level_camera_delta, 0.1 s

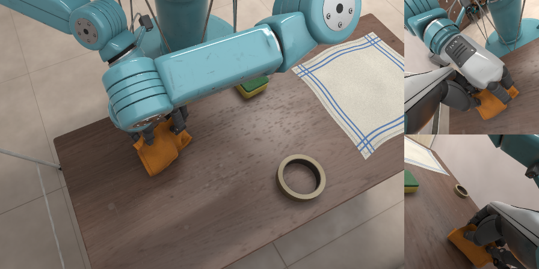R -56 527 303, 12 99 -11, 72 -16 -67, 1, tips 16 40 123, 22 55 125, 4 56 125. L -109 510 262, 15 98 -15, 70 -21 -68, 1, tips 16 -35 125, 26 -50 125, 4 -51 126. Camera 1099, 0 89 46, 100 0 0

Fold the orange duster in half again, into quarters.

R488508512498499498499t501515494i499487495m500495497 L487508512494502494499t502475491i493514494m501510495
